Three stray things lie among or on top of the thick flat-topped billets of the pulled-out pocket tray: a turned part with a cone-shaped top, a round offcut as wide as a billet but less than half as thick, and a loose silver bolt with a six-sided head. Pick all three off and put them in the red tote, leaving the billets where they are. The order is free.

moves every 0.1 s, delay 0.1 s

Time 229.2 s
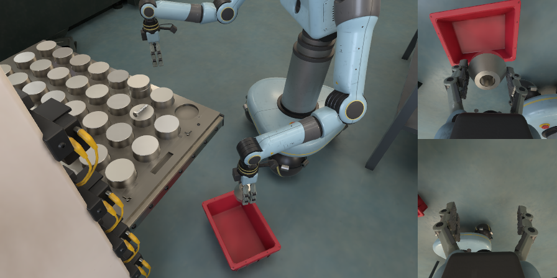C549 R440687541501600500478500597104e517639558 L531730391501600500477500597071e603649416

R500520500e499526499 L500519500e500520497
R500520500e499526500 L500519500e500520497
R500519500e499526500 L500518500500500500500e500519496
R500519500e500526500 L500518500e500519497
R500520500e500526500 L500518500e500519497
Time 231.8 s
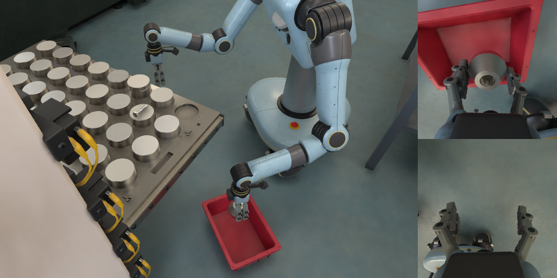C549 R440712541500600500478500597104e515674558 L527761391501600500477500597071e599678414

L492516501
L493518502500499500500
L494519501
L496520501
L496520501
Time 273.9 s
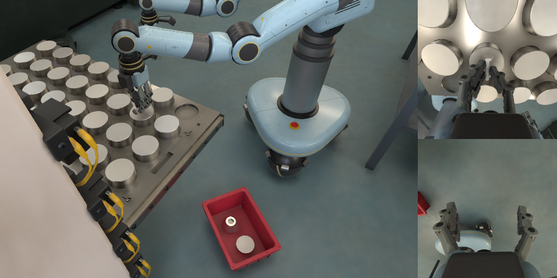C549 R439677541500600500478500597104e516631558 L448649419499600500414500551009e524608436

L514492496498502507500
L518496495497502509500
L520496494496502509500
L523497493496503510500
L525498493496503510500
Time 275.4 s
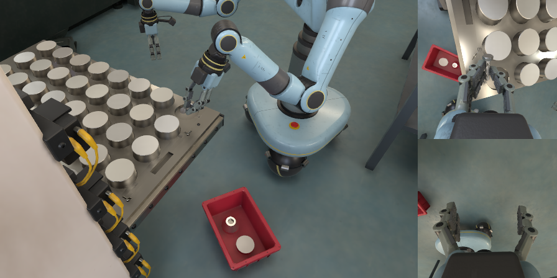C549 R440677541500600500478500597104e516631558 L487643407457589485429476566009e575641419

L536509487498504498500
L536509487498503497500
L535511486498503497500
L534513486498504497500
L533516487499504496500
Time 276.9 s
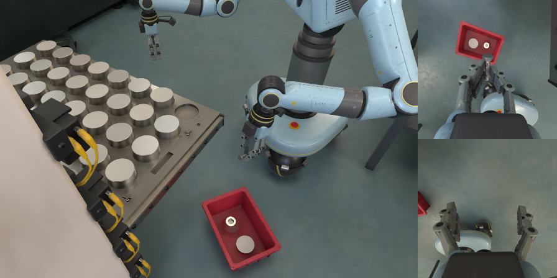C549 R440677541500600500478500597104e516631558 L529676390484598494438495578009e618618388

L509534497501502494500
L509535498501502495500
L508534499501502496500
L507534499501502497500
L506533499501502497500
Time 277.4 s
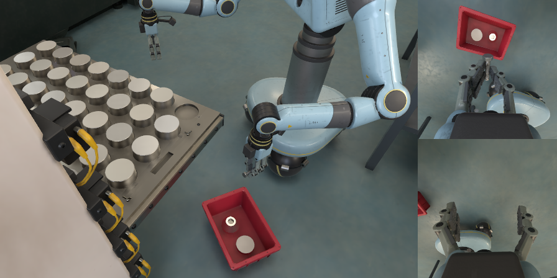C549 R440677541500600500478500597104e516631558 L534695388494600498441498581009e616629399

L505532499
L505530499500501498500
L504527500
L503525500500501499500
L501522499
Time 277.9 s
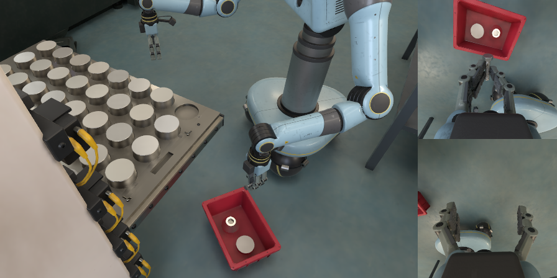C549 R440677541500600500478500597104e516631558 L537712388499600500443499582009e613637408

L500518499500500499500
L500514499
L501511501
L500507501
L500505500
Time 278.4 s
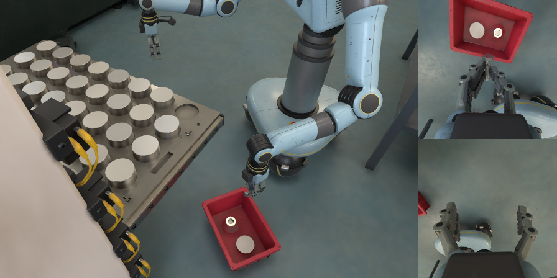C549 R440677541500600500478500597104e516631558 L537722388500600500444500583009e609640412

L500502500
hold
hold
hold
R501502501 L501501500
R501507501e501509501 L501507501e500506499
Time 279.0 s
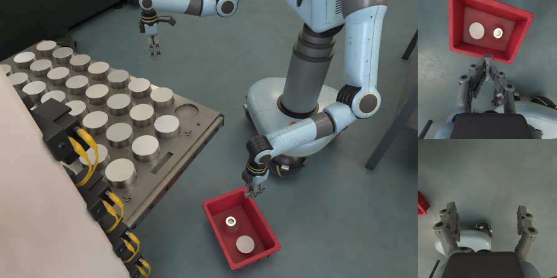C549 R440677541500600500478500597104e516631558 L537723388500600500444500583009e608640413

R501515500e500518500 L502514501e501513498
R501522500e500525500 L502521501500501499500e501519498
R501526500e500527500 L501524500e499521499
R501527500500500499500e500527500 L501526500500500500500e498521499
R501524500e499526500 L501523500e500520498
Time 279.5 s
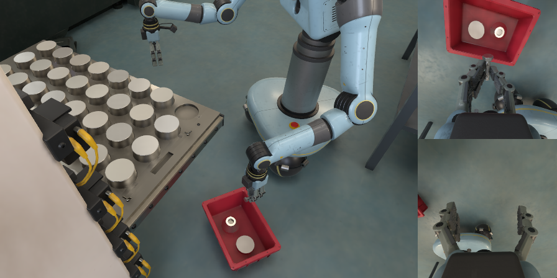C549 R440687541501600500478500597104e517640558 L538732388501600500444501583009e608648413

R500520500e499526500 L501520500e501519497
R500519500e499526500 L500519500e501519497
R500520500e499526500 L500519500e500519497
R500521500e500526500 L500520500e499519497
R500520500e499526500 L500520500e499519497
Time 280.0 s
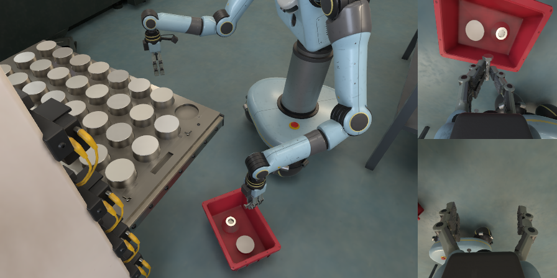C549 R440699541501600500478500597104e516654558 L539744388501600500444501583009e609658412

R500519500e499526500 L499520500e500519496
R500519500e499526500 L499519500e500519496
R500519500e499526500 L499519500e500518496
R499516500500500501500e498525500 L498516499e501517495
R498510500e497523499 L498512499500500501500e502515493
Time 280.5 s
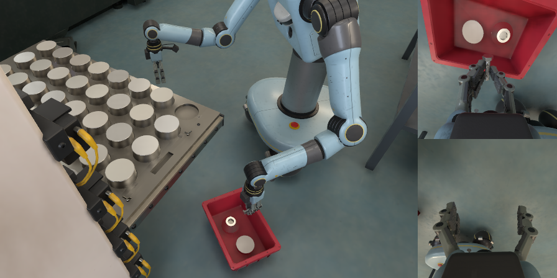C549 R440710541501600500478500597104e516668558 L538755388501600500444500583009e608668410

R498503500e497514499 L498505499e502508495
R499499500 L498500500
R500498500
R501501500500500500500
hold
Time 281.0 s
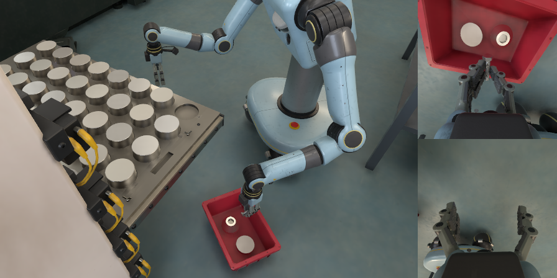C549 R439712541500600500478500597104e514674558 L537758388500600500444500583009e609672408

hold
L501501500
L501503500
L501505500
L500507501
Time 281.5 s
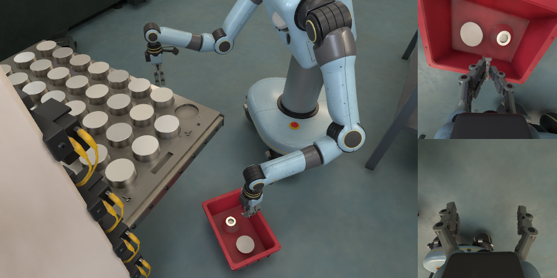C549 R440712541500600500478500597104e515674558 L537759388500600500444500583009e609672408

L501510501499500500500
L501512500
L501515499
L501517500499500500500
L501519501499500499500
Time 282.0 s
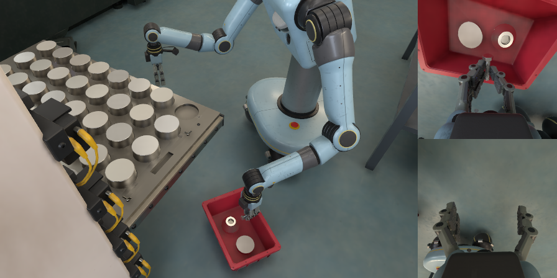C549 R440712541500600500478500597104e515674558 L538766388500600500444501583009e606675411

L500520501499499499500
L501522501
L502522501498500500500
L502522500
L501522501
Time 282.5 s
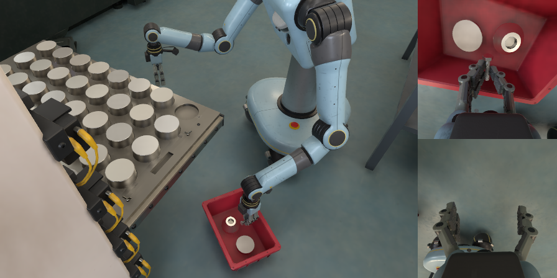C549 R440712541500600500478500597104e515674558 L538778388502600498444503583009e600679417

L501522500499499499500
L501521501
L501520500498500499500
L501519501
L501517500
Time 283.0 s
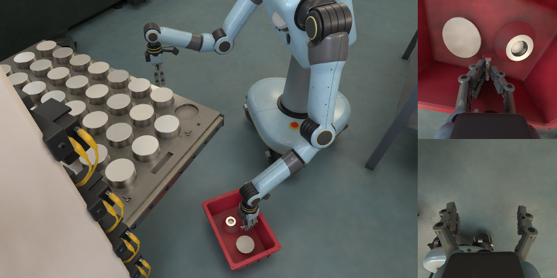C549 R440712541500600500478500597104e515674558 L539790389503600496443505582009e592682420

L501514500
L500511501499500500500
L500510501
L500507501
L500504500
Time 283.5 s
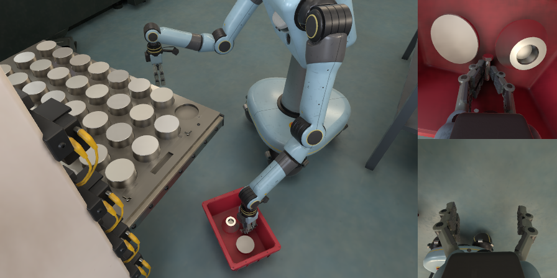C549 R440712541500600500478500597104e515674558 L539797389503600495443506582009e584682422

L500502500
hold
hold
L500501500500499500514
L500501500500499500512
hold
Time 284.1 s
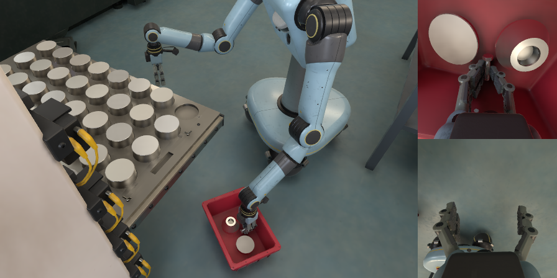C549 R440712541500600500478500597104e515674558 L539797389503600495443506582010e582682422

hold
L500499501
L500497501
L501494501
L501489500
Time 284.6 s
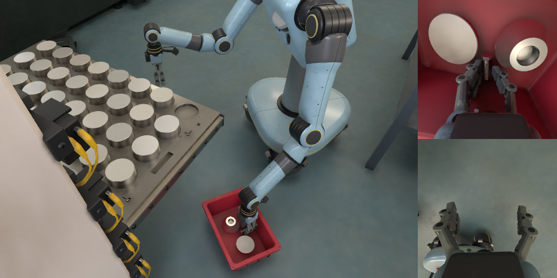C549 R440712541500600500478500597104e515674558 L539797389503600495443506582021e583682422

L500484500
L500480499
L500475498
L500471498
L500468499
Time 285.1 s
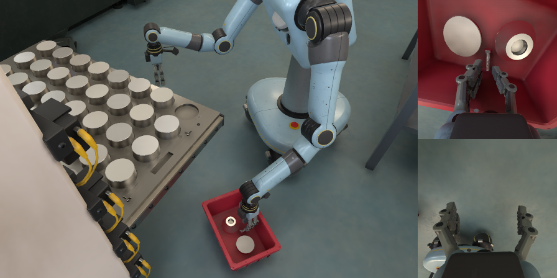C549 R440712541500600500478500597104e515674558 L539786389503600495443506582021e593682421

L499465499
L498463499500501500514
L498461500
L499460500500500500531
L499459500
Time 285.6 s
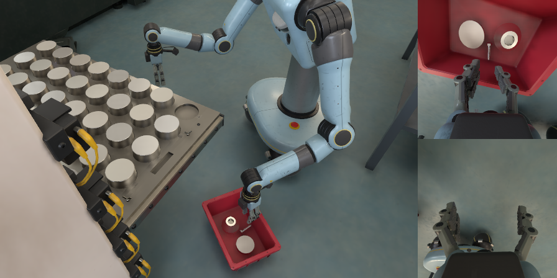C549 R440712541500600500478500597104e515674558 L538767389503600494443506582038e605677416

L498460499501500499525
L499462499
L500463499501500500524
L499464499
L499467499500500499519
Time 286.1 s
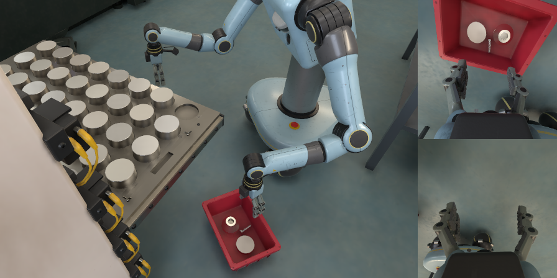C549 R440712541500600500478500597104e515674558 L538746388503600495443506582081e612670405

L498471499
L498475499500500500512
L499479500
L499483500501500500504
L499489499
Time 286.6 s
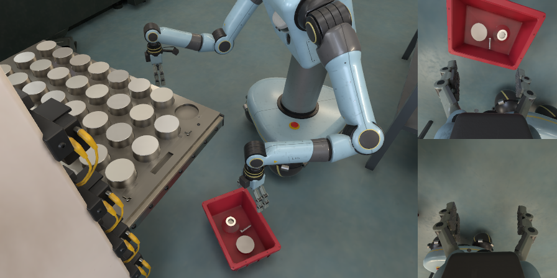C549 R440712541500600500478500597104e515674558 L537732388503600494443507582103e613661396

L500493499
hold
hold
hold
hold
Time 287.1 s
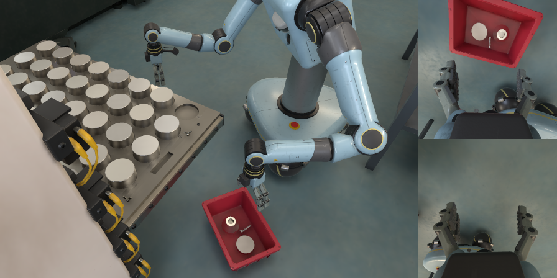C549 R440712541500600500478500597104e515674558 L537730388503600495443506582104e613659393

hold
hold
hold
hold
hold
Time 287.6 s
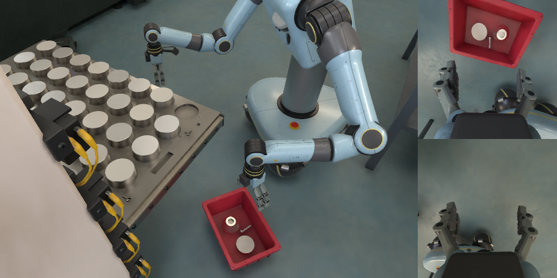C549 R440712541500600500478500597104e515674558 L537730388503600495443506582104e613659393

done
